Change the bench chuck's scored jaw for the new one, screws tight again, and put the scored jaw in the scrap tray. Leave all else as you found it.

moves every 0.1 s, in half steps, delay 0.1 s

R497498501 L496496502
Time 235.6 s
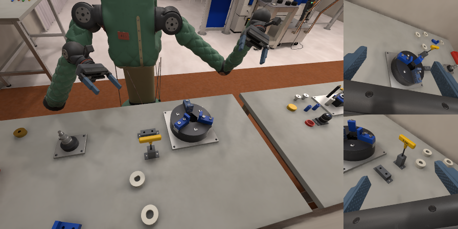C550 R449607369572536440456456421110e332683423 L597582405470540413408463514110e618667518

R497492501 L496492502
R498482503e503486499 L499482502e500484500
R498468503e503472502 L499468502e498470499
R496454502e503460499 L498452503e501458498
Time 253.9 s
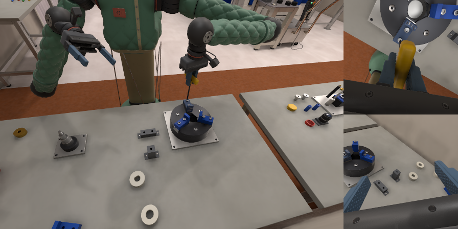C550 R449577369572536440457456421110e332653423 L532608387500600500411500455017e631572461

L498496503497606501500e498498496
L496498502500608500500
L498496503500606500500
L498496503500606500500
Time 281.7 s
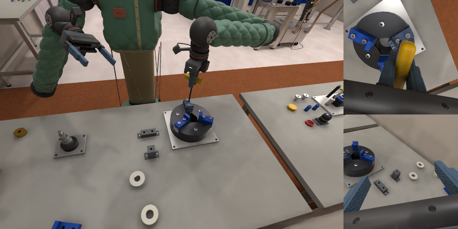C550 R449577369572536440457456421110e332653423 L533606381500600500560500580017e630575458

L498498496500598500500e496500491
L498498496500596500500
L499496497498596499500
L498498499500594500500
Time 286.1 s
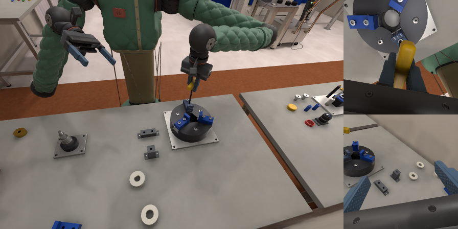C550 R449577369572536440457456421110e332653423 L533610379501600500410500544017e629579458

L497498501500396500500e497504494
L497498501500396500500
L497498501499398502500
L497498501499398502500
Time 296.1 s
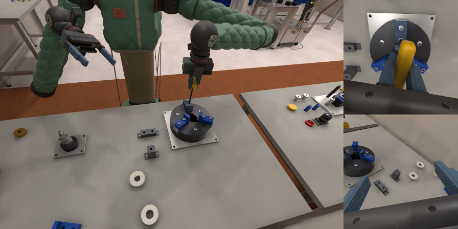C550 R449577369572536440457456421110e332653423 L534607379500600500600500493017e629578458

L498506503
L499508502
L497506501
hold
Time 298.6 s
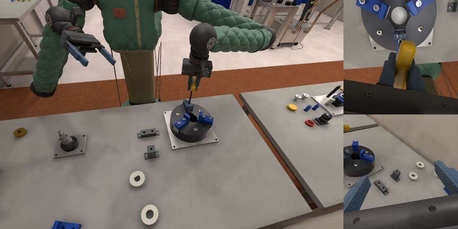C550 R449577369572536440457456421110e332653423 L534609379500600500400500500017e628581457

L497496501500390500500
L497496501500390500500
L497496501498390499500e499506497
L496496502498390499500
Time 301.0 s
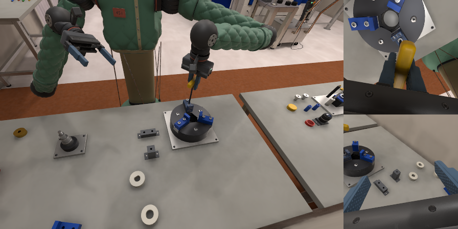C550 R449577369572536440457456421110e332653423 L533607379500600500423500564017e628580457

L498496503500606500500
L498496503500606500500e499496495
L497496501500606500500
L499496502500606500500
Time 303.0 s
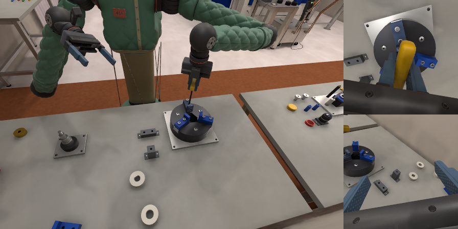C550 R449577369572536440457456421110e332653423 L534609379500600500597500475017e629579458

L498496503500394500500
L496496502500394500500
L496496502500392500500
L496496502500392500500e497502494
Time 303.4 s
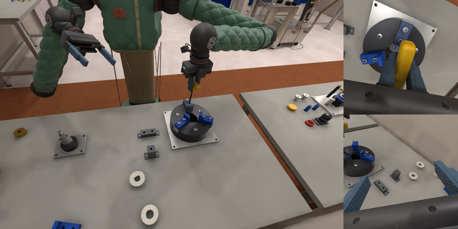C550 R449577369572536440457456421110e332653423 L534609379500600500589500546017e629580458

L496496502500392500500
L496496502500392500500
L496496502500392500500
L496496502499394502500
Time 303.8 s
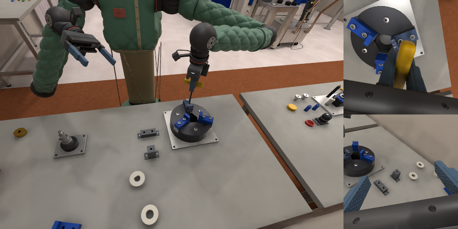C550 R449577369572536440457456421110e332653423 L534609379500600500526500596017e629580458

L496496502499390502500
L496496502500390500500e497504494
L496496500502392501500
L497496501501394503500
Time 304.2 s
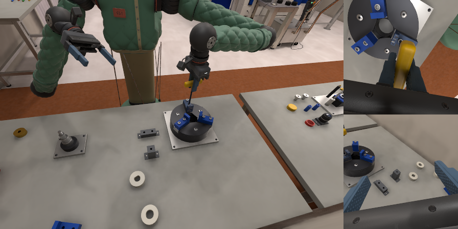C550 R449577369572536440457456421110e332653423 L533609380500600500448500585017e628581458

L496496502499392502500
L496496502500390500500
L496496500500392500500
L496496500500394500500e497504494
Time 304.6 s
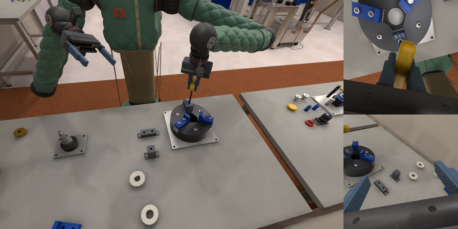C550 R449577369572536440457456421110e332653423 L534609379500600500402500520017e628582457

L497496501499392502500
L497496501499392502500
L497496501499392502500
L497496501500392500500
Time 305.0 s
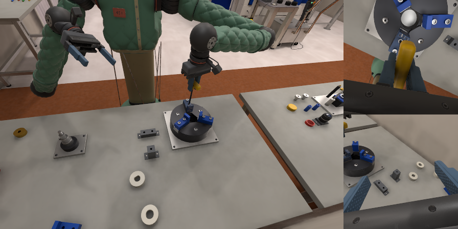C550 R449577369572536440457456421110e332653423 L534609379500600500418500443017e628583457

L497496501500390500500
L497496501500390500500e499506497
L496496502497392501500
L496494502498402499500
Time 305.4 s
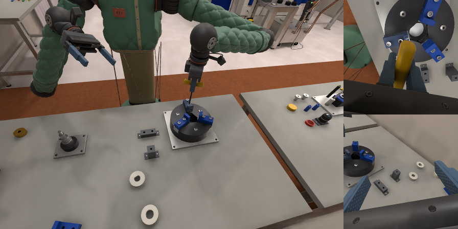C550 R449577369572536440457456421110e332653423 L534609379500600501486501401017e628584457

L497488501500444500500
L497480501499500502500
L497482501499554502500
L496492502498590499500
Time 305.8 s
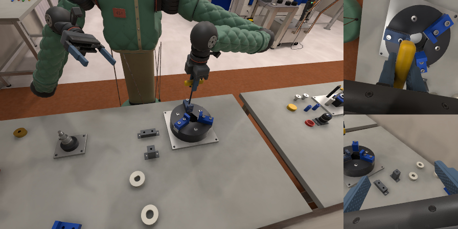C550 R449577369572536440457456421110e332653423 L534607379500600500526500403017e627584457

L496498502500602500500e499498495
L496498502500606500500
L497496501500604500500
L496496502498608499500
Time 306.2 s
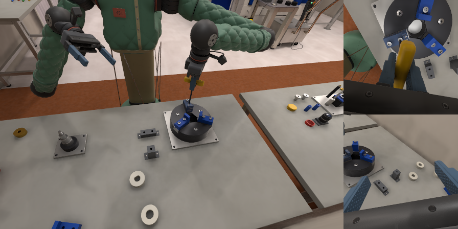C550 R449577369572536440457456421110e332653423 L533607379500600500455500410017e628583457

L498496503498608499500
L498496503500608500500
L498496503500606500500e499494495
L496496502500608500500
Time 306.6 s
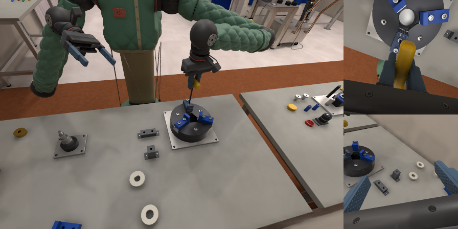C550 R449577369572536440457456421110e332653423 L533607379500600500405500470017e628582457

L496496502500606500500
L498496503500606500500
L498496503500606500500
L498496503500606500500
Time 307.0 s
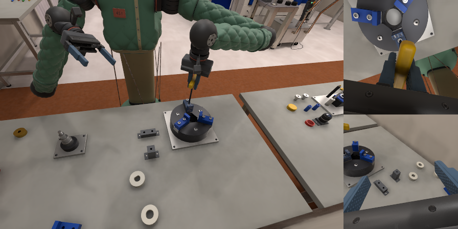C550 R449577369572536440457456421110e332653423 L533607379500600500413500549017e628581457

L499498502500608500500e501496498
L499496502500608500500
L499496502500608500500
L498496503500608500500
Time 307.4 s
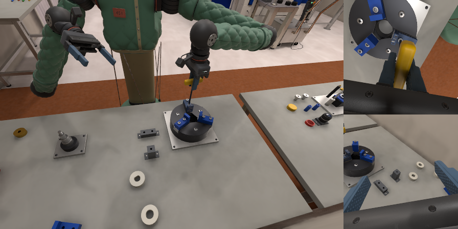C550 R449577369572536440457456421110e332653423 L533607379500600500474500597017e628580457

L499496502500606500500
L499496502500606500500
L499496502500606500500
L499496502500608500500e499496495
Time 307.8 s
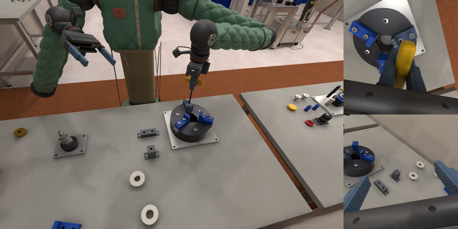C550 R449577369572536440457456421110e332653423 L534607379500600500552500586017e628580457

L499496502500606500500
L497496501500606500500
L497496501500608500500
L497498501500600500500
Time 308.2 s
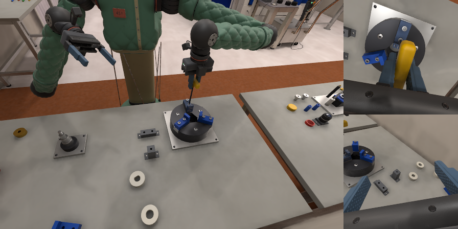C550 R449577369572536440457456421110e332653423 L534607379500600500598500522017e629579457

L499502502500562500500
L498504503500522500500
L496506502
L496506502
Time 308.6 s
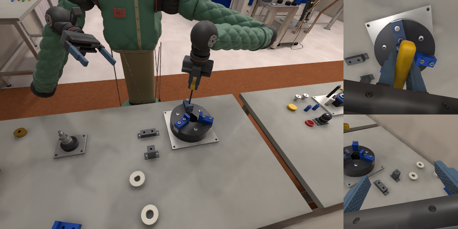C550 R449577369572536440457456421110e332653423 L534608379500600500597500474017e629579458

hold
hold
hold
L497496501500454500500
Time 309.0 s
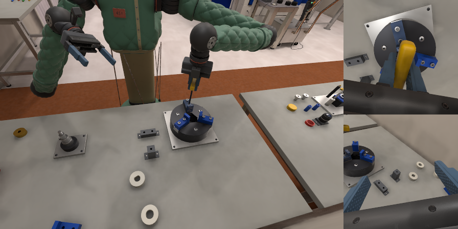C550 R449577369572536440457456421110e332653423 L534609379500600500597500474017e629580458

L497496501500410500500e497500494
L496496502500394500500
L498496503497392501500
L498496503499394502500
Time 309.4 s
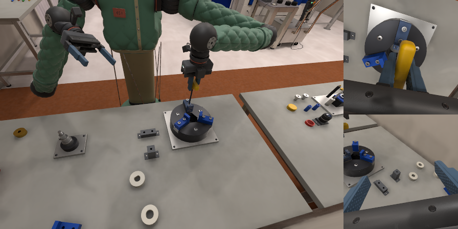C550 R449577369572536440457456421110e332653423 L534609379500600500593499536017e629580457

L496496502499392502500
L496496502500392500500
L496496502500392500500
L497496501502392501500e495504493
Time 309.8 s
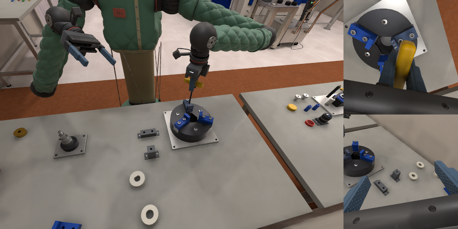C550 R449577369572536440457456421110e332653423 L534609380500600500538500592017e628581458

L496496502502390501500
L496496502500390500500
L496496502500392500500
L495496501500392500500
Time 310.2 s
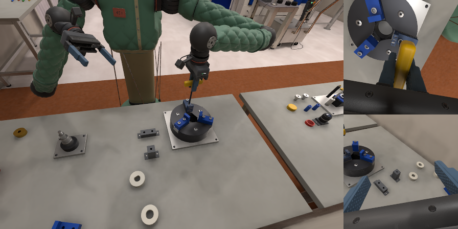C550 R449577369572536440457456421110e332653423 L534609379500600500459500591017e628582458

L495496501500392500500
L497496501499392502500e498504496
L497496501499390502500
L497496501499392502500
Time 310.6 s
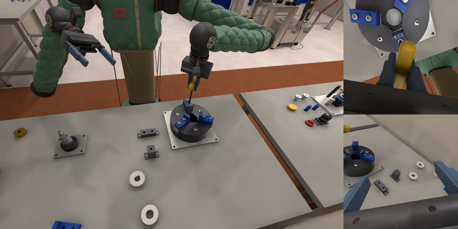C550 R449577369572536440457456421110e332653423 L534609379500600500405500531017e628582457

L496496500500394500500
L496496500499392502500
L497496501499392502500e496504495
L497496501499392502500
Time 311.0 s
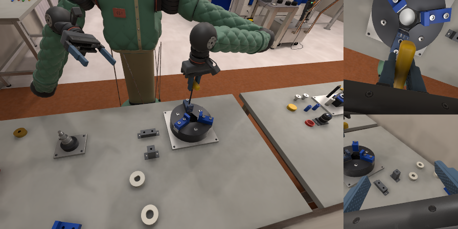C550 R449577369572536440457456421110e332653423 L534609379500600501412500453017e627584457

L497496501500390500500
L496496502498390499500
L496496502498392499500
L497496501500394500500
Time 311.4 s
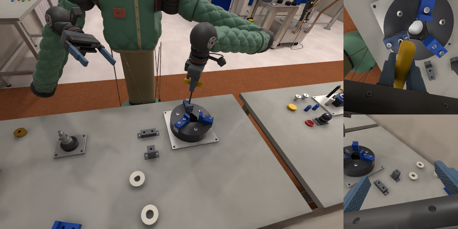C550 R449577369572536440457456421110e332653423 L534609379500600500474500404017e627584457

L497496501499398502500e496504495
L497498501499438502500
L497496501499480502500
L496496502
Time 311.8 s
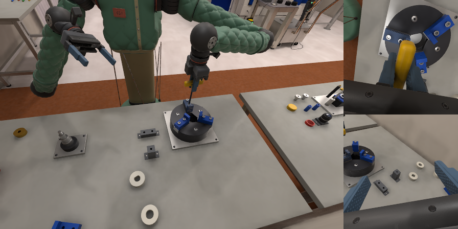C550 R449577369572536440457456421110e332653423 L534609379500600500531501405017e627585457

L496496502
R499498502500500500460
R507502504496498507460 L497486501e496490491
R519508507494494515460 L497476501e499476490
